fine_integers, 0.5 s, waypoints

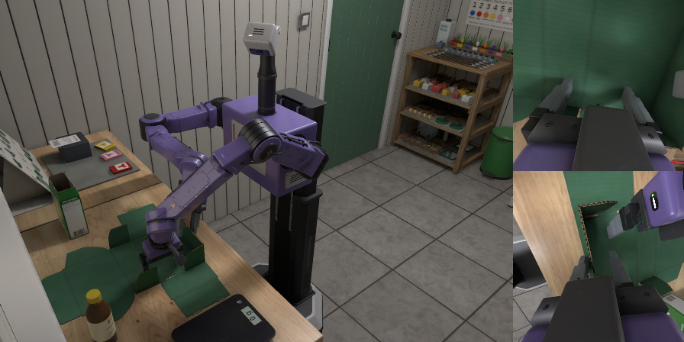R 454 109 69, 34 21 -92, 94 -4 34, 41. L 564 148 18, -1 -26 -97, -100 6 0, 93. Base. Camera 903 1035 904, -53 -67 -52, -79 61 1
45431,10940,6856,21171,21008,6082,4075,56444,14829,1799,20192,-21378,2694,9340,0,0,0

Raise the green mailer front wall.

45422,10677,4265,24152,23296,5821,2577,56321,14833,1101,20081,-21381,2676,9400,11,0,-2
